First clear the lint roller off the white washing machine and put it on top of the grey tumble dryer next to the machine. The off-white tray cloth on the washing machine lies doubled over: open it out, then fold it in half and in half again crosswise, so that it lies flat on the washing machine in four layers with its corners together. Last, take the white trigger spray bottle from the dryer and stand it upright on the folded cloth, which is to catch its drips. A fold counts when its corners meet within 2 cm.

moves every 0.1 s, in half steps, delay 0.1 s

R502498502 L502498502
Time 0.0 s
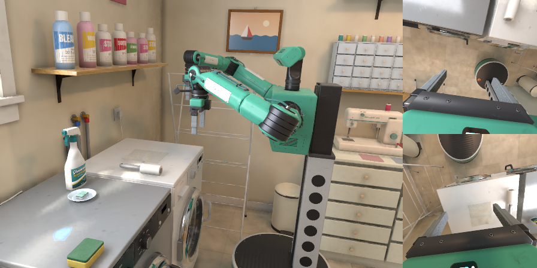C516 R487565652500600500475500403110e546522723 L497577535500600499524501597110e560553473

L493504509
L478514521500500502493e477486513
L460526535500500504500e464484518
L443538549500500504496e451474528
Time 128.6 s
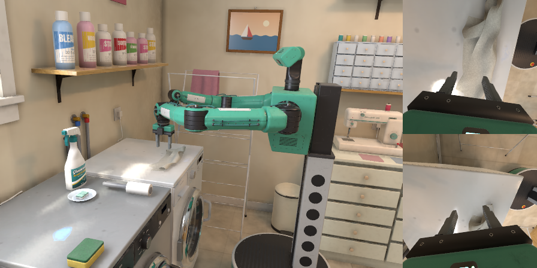C516 R461625699498599489600502499061e546585744 L451631636501600506593501462061e496570552

R550530426511536495500 L468502431490512503500e504496477
R547528430512534497500e491530475 L481500456494508503500e503494488
R540524443508528497500e491526477 L489500477e500498498
R528516463506518497500e494518483
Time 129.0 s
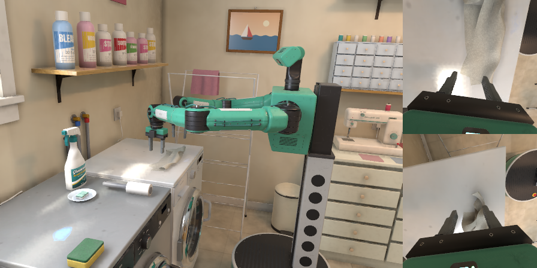C516 R471632683499600498596500473061e545590741 L444632622500600500589500455061e497569545

R516506480504510500500e493506487 L502498502
hold
hold
hold
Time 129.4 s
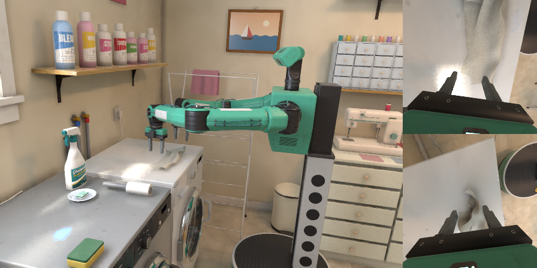C516 R474633680499600500594501466061e544592740 L444632622500600500589500455061e497569545

hold
hold
R502500502 L502498502
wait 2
L502496502
hold
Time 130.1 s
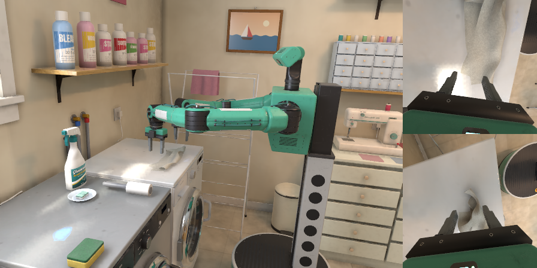C516 R474633680499600500594501467061e544592740 L444632622500600500589500455061e497569545

hold
R513518511500496498500 L508520495500508498496
R524536519498492498503 L511540489500514498490
R526546519498492500500 L511554487498518496500
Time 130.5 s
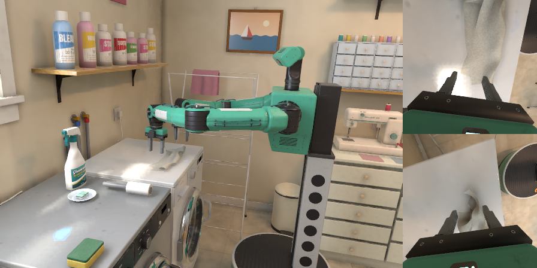C516 R475635681500600500595500468061e545593740 L445634622500600500588500453057e497570545

R522544516500494500500 L511554489498520496500
R513540509 L509548493500512498500
R507536505 L506536495500504500500
R504532502 L504530498e499514510
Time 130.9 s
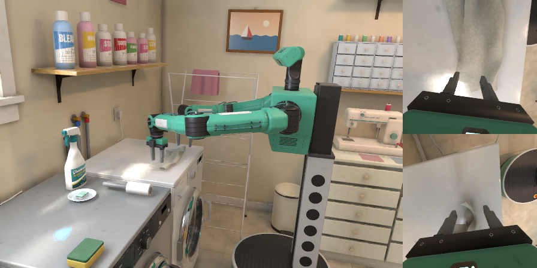C516 R479645684500600500596500472064e550598744 L446646620502600499582497442051e498576544

R502528500 L502524500e499508510
R502516500 L502514500
R502504500
hold
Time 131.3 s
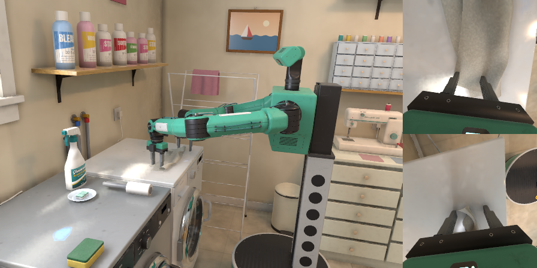C516 R479651684500600500596499472064e551601744 L446650620502600499582498442051e498577544

hold
R502498500500500500482 L500504500500500500490
R502498498500500500464 L498504502500500500490
R500496498 L498504504500500498490
R500496498500500500470 L496504504500500498490
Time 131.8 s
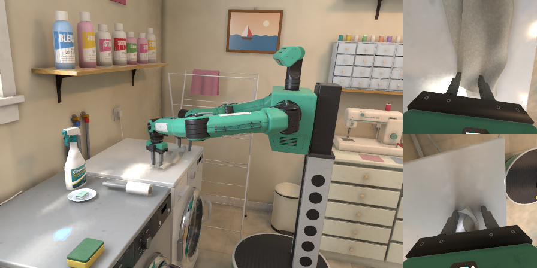C516 R479651684500600500596500472043e551601744 L446651620502600499582498442041e498578545

L496504504498500500490
R502498498500500500493 L498504502498500500490
R502498496500500500493 L496504502500500500490
R500498496 L496504502500500500490
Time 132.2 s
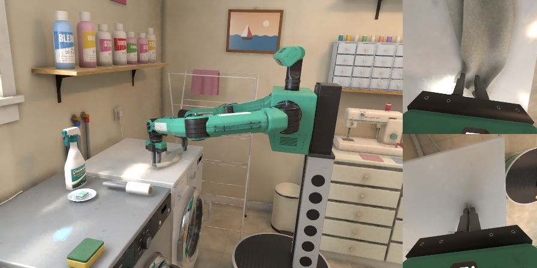C516 R479651684500600500596499472004e550601744 L445651621502600498582497442023e497578547

L496502502500500500490
R502496498 L496502502500500500490
L498500502500500500491
R502494500 L502500502500500500491
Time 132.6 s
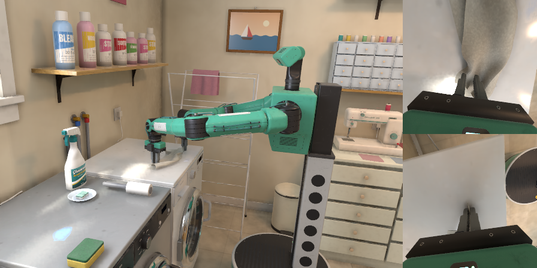C516 R479651683501600500596499472004e550600743 L443650622502600499581497442018e497578548

R502494500 L504498500
R502492500 L504494500
R502490500 L502490500
R502486500 L502486500
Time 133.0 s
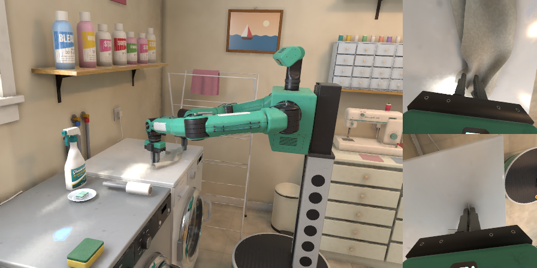C516 R479650683501600500596499472004e550600743 L443650622502600499581497442018e497578548

R500480502 L502476500500496502500
R496472504 L502466500500492502500
R495466507 L502460500502490502500
R495464507 L502458500502490502500
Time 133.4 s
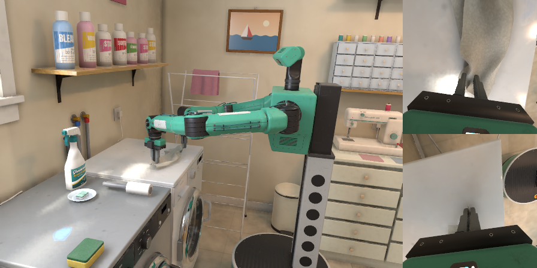C516 R478645683501600500596499472004e549598744 L443646622502600499583498444018e497576547

R497466506 L502462500500492502500
R496474504 L502470500500492502500
R498484502 L502482500e498488504
L502494500
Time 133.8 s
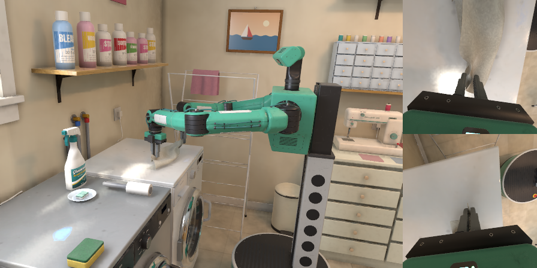C516 R477639685501600500596499472004e548595744 L443638622500600500587500450018e497573545

hold
hold
hold
hold
R500496500 L502496500
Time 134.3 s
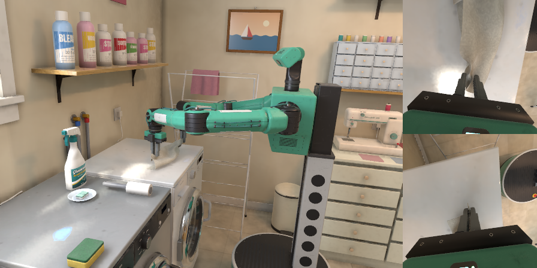C516 R477638685501600500596499472004e548595744 L443637622500600500587500451018e497571546

R492480503500498504500 L500482498500498502500
R483460506501498506500 L496462496503494506500
R475444509503500508500 L493446493503490508500
R471434509503500510500 L493438493503490508500
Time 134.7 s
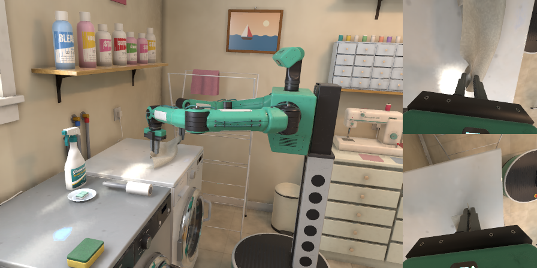C516 R473633686498600500596502473004e547593744 L442632621497600501588503454018e497570544

R467434510501498510500 L489436493503490508500
R463434512501498510500 L485436494503490510500e500470500
R461436512503498510500 L481436496503490510500e502470500
R459438513503498510500 L479438496503490510500e499472508
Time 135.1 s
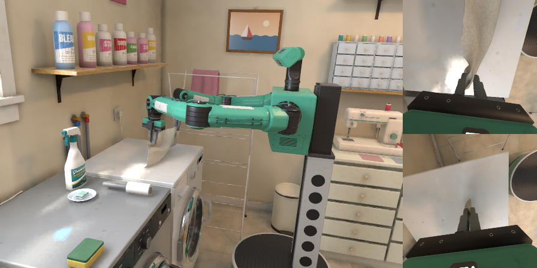C516 R465619688491600502596509474004e544585742 L439619620491600503591510461018e498563541

R455442513503500510500 L474440497503490508500
R453446513503500508500 L470444501503490508495
R453450513503498508500 L466446504503492508492
R473470507 L480468502
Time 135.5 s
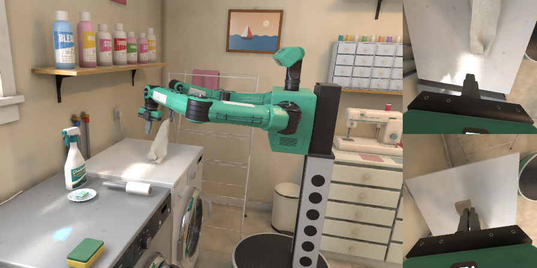C516 R455606691485599504595516475004e540576738 L432606620484599505593516468000e499558542

L496490500500498502500
hold
L504498500
R502496500 L502496500
